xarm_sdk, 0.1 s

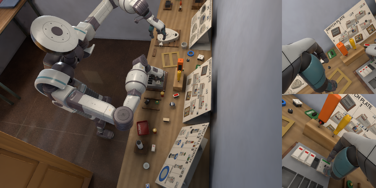R 656 145 91, 0 0 -100, 100 0 0, 6, tips 22 39 153, 24 77 155, 9 54 93. L 637 349 346, 0 0 -100, -99 14 0, 41, tips 21 -16 153, 21 -100 154, 9 -54 93. Base. Camera 845 -699 1335, -21 48 -85, 97 20 -13
right.set_servo_cartesian([656.1, 145.5, 91.0, -179.9, 0.2, 90.2])
right.set_gripper_position(40)
right.move_thumb(21.8, 39.3, 153.2)
right.move_index(23.8, 76.5, 155.1)
right.move_middle(8.9, 54.0, 92.7)
left.set_servo_cartesian([636.5, 349.1, 346.2, -179.9, -0.2, -98.1])
left.set_gripper_position(292)
left.move_thumb(21.2, -16.0, 153.0)
left.move_index(21.2, -100.5, 154.4)
left.move_middle(8.8, -54.1, 92.9)
base.move(0.0, 0.0, 0.0)

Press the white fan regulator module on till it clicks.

right.set_gripper_position(0)
right.move_thumb(21.7, 49.2, 150.2)
right.move_index(24.8, 67.5, 152.1)
right.move_middle(8.9, 54.0, 89.7)
left.set_gripper_position(295)
left.move_thumb(21.0, -16.2, 153.0)
left.move_index(21.5, -101.0, 154.0)
left.move_middle(8.8, -54.2, 93.0)
